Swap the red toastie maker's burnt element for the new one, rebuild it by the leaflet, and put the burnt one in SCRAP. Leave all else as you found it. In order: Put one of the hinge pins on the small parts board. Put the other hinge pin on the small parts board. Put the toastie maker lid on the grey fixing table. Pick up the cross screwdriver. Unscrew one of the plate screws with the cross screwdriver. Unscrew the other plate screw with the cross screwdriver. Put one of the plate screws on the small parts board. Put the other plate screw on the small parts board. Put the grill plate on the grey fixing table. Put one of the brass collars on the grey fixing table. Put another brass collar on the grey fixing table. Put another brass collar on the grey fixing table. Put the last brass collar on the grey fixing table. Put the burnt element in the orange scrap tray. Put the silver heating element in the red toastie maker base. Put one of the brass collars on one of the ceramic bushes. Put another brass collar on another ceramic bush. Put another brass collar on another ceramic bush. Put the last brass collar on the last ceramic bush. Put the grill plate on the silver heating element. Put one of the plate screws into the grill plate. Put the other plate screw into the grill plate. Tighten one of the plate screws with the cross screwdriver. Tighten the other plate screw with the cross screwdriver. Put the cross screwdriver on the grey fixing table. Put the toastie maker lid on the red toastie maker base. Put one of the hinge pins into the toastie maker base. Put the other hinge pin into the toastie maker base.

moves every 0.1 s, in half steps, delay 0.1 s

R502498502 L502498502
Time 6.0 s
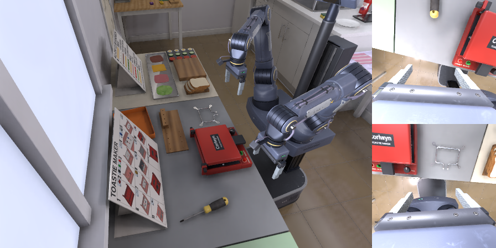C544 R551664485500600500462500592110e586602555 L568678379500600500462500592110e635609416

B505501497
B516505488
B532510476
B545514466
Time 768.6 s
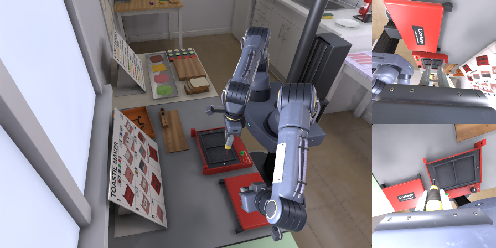C544 R535670401498600499479500598029e562597475 L544673349485571569402500479018e573601378

R502498502500406500500
R502498502500404500500
R502498502500404500500
R502498502500404500500
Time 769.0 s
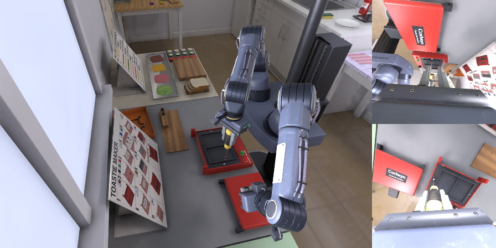C544 R535670401499600498422500563029e558598476 L544673349485571569402500479018e573601378

R504498503500406500500
R504498503500404500500
R502498502500402500500
R500500502500404500500
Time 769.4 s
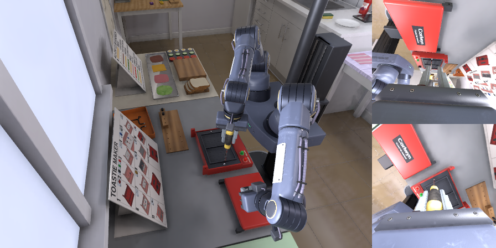C544 R536670401500600498400500501029e554599477 L544673349485571569402500479018e573601378

R502500502500402500500
R502498502500404500500
R501498504498402500500
R501498504498402500500
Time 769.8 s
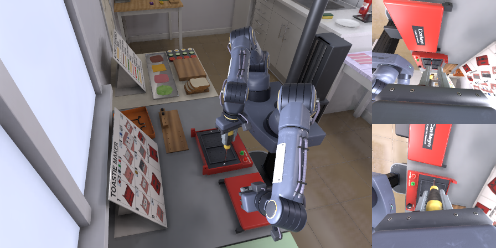C544 R535670401502600499423501437029e549601478 L544673349485571569402500479018e573601378

R502498502500404500500
R502498502500404500500
R502498502500406500500
R501498504498404500500
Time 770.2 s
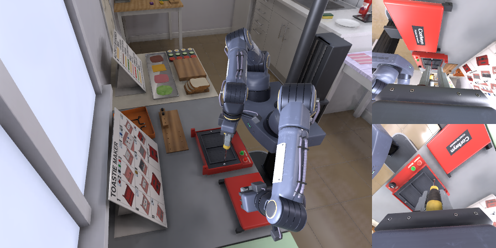C544 R535670401502600500480501402029e546603478 L544673349485571569402500479018e573601378

R504498503500402500500
R502498502500424500500
R502498500500460500500
hold
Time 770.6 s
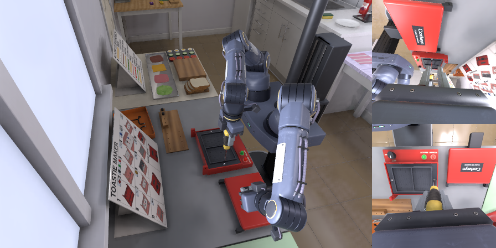C544 R535670401502600501538500407029e544605478 L544673349485571569402500479018e573601378

hold
hold
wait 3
R504498503500498502500
hold
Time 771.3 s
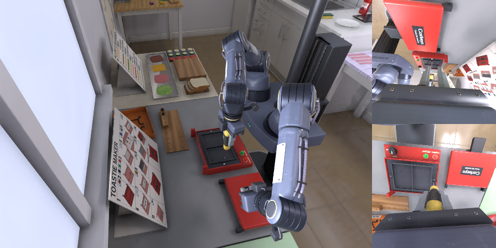C544 R535670401502600501539501408029e544605478 L544673349485571569402500479018e573601378

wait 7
R502498502
hold
hold
R502498502
hold
hold
hold
hold
hold
hold
R502502502
R502504502
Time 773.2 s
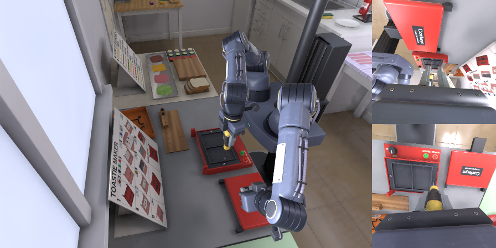C544 R535671401501600501539501408029e545605478 L544673349485571569402500479018e573601378

R502504502
R502504502
R502504502
R502506502
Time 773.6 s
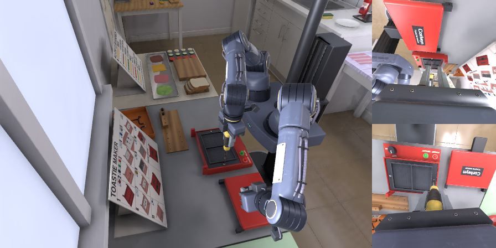C544 R535671401501600501539501408029e544606478 L544673349485571569402500479018e573601378

hold
hold
R502504502
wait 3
R502506502
hold
hold
R501508504498514500500
R501508504498536500500
R502506502500554500500
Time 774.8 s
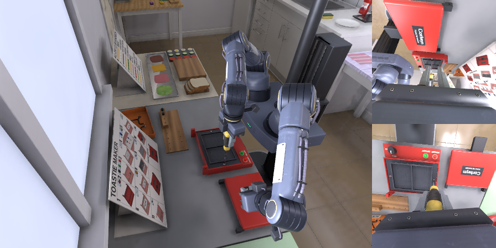C544 R535672401501600501533500406029e544605478 L544673349485571569402500479018e573601378

R502506502500560500500
R502506502500562500500
R502506502500562500500
R502506502500562500500
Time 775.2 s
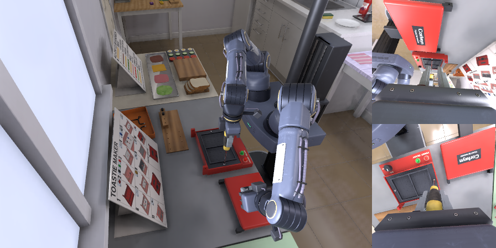C544 R535672401502600500492500400029e546604478 L544673349485571569402500479018e573601378

R502508502500562500500
R502508502500562500500
R501508504500562500500
R501508504500564500500
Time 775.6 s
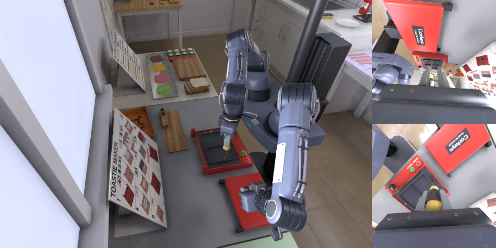C544 R535672401502600499450500413029e548602478 L544673349485571569402500479018e573601378

R501506504500562500500
R501508504500560500500
R501508504500562500500
R502508500502562500500
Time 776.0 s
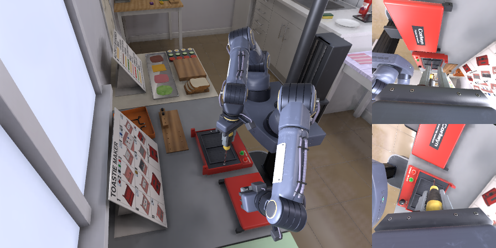C544 R535672401501600498419500442029e551600478 L544673349485571569402500479018e573601378

R502508500502562500500
R501508504500562500500
R501508504500562500500
R501508504500562500500
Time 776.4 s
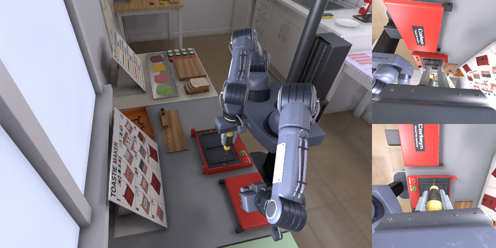C544 R535672401501600498402500481029e553599477 L544673349485571569402500479018e573601378

R502508500502562500500
R501508504500564500500
R501508504500562500500
R506508503500562502500
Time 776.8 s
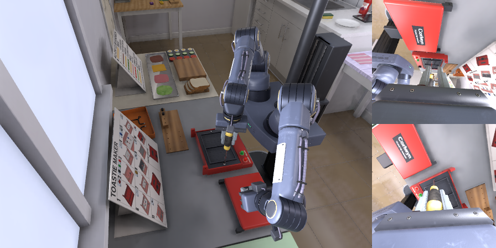C544 R535672401500600498403501525029e556599476 L544673349485571569402500479018e573601378

R505508505500562502500
R501508504500562500500
R500508502500562498500
R499508504500564498500
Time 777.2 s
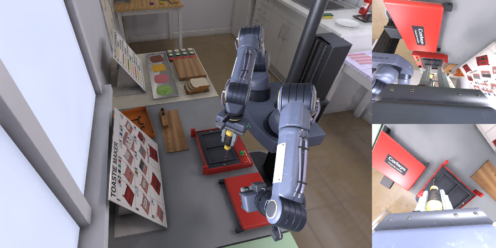C544 R535672401499600498422500563029e559598475 L544673349485571569402500479018e573601378

R501508504500562500500
R501508504500562500500
R502508500502562500500
R502508500502562500500
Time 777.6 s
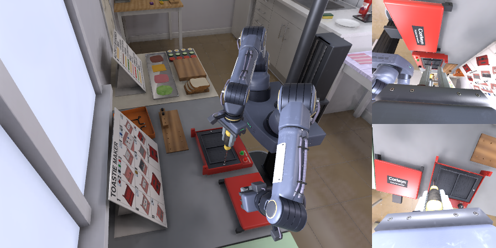C544 R535672401499600499456501590029e562598474 L544673349485571569402500479018e573601378

R505508505500562502500
R504508503500562502500
R502508502500564500500
R502508502500564500500
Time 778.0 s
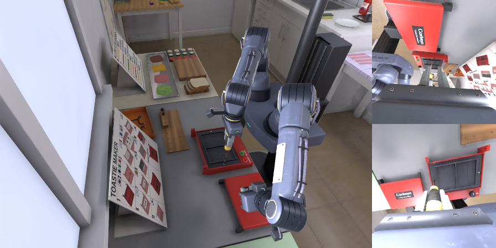C544 R535672400498600500498500600029e564599472 L544673349485571569402500479018e573601378

R501508506498562500500
R501506504500560500500
R502506502500562500500
R501508504500562500500
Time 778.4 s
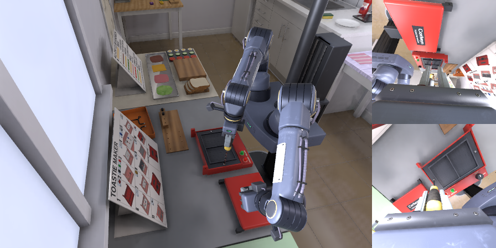C544 R535672400499600501540500592029e567599471 L544673349485571569402500479018e573601378

R506508503500562502500
R506508503500562502500
R501508504500562500500
R500508502500564498500
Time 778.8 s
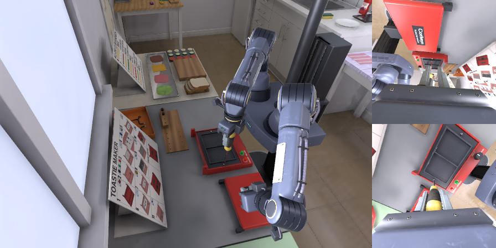C544 R535672400498600501575501566029e569599470 L544673349485571569402500479018e573601378

R502508502500562500500
R505502505500546502500
R505496505500520502500
R503494505500500500500
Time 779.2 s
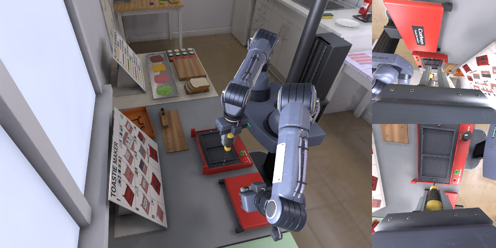C544 R535672401499600501594501535029e571599469 L544673349485571569402500479018e573601378

R499494504500492498500
R499496504500492498500
R500496502
R502494502
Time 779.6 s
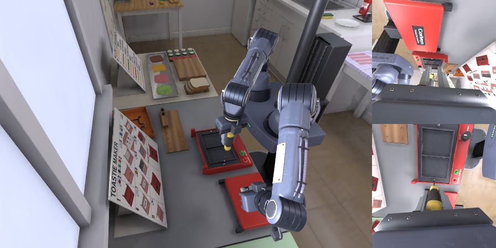C544 R535671401500600502592500539029e570600469 L544673349485571569402500479018e573601379

R502492502
hold
hold
hold
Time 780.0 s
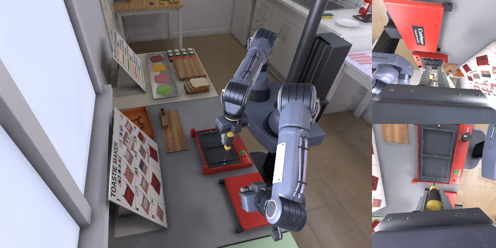C544 R535671401500600502592500539029e570599469 L544673349485571569402500479018e573601379

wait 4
R502498502500480500500
R502498502500444500500
R504498503500416502500
R502498502500406500500
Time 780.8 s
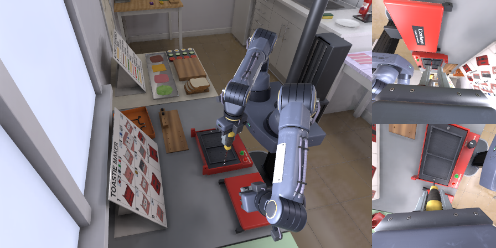C544 R535671401499600501575500567029e569599470 L544673349485571569402500479018e573601378

R502498502500402500500
R501498504500402500500
R504498503500402500500
R504498503500404500500
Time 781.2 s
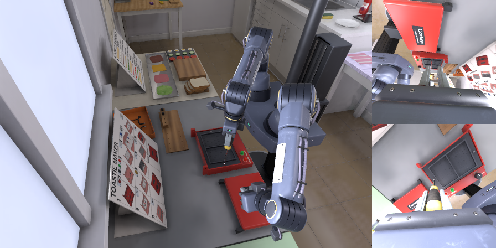C544 R535670401498600500515500599029e565598473 L544673349485571569402500479018e573601378

R502498502500404500500
R504498503500404500500
R500498502500404498500
R500498502500402498500
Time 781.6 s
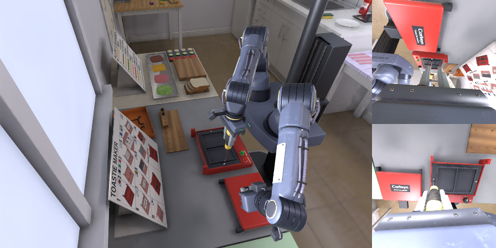C544 R536670401498600499449500586029e561598475 L544673349485571569402500479018e573601378

R501498504500406500500
R502498502500404500500
R502498502500404500500
R502498502500404500500
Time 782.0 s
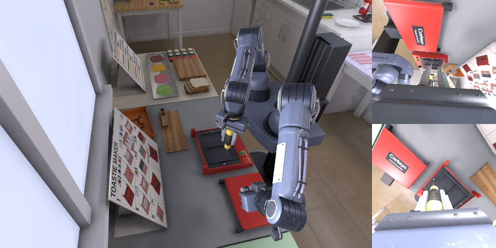C544 R535671401500600499406500535029e556598476 L544673349485571569402500479018e573601378

R501498504498404500500
R503498505498404500500
R502498502500404500500
R502498502500404500500
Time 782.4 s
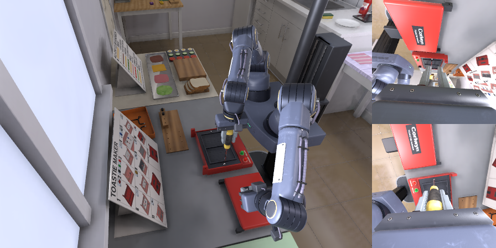C544 R535670401501600498405500468029e552599478 L544673349485571569402500479018e573601378

R502498502500404500500
R504498503500406500500
R504498501500404500500
R501498504498404500500
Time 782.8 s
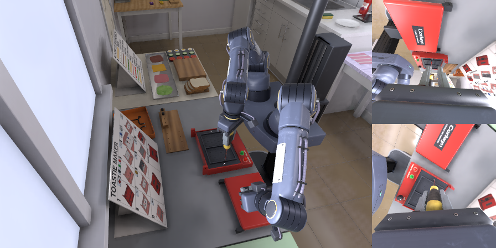C544 R535670401502600500447501415029e549602478 L544673349485571569402500479018e573601378

R501498506498404500500
R502498502500404500500
R502498500500404500500
R502500502500404500500
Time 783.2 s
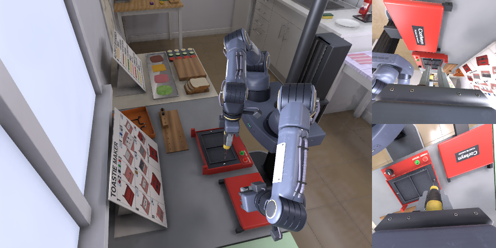C544 R535670401502600501511501401029e545604478 L544673349485571569402500479018e573601378

R499498504498422500500
R501498504498458500500
hold
hold
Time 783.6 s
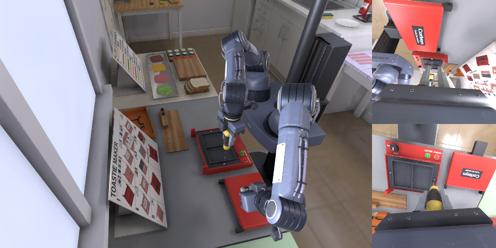C544 R535671401502600501545500411029e544605479 L544673349485571569402500479018e573601378

hold
hold
hold
hold
hold
hold
R502498502
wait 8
R500498502
hold
hold
hold
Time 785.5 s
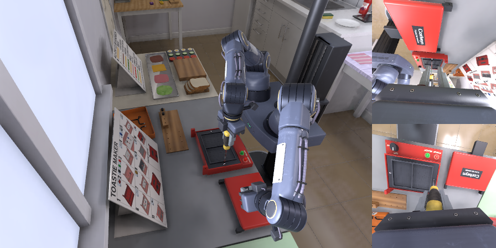C544 R534671401502600501545500411029e544605478 L544673349485571569402500479018e573601378

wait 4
R501502504
R501504504
R502504502
R502504502
R502506502
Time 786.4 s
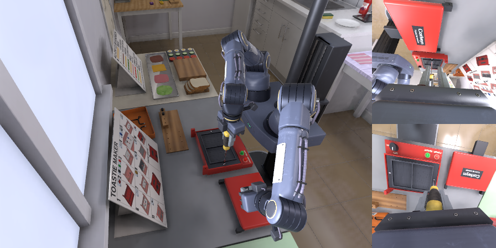C544 R535672401502600501545500411029e544606478 L544673349485571569402500479018e573601378

R501506504
hold
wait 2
R502504502
hold
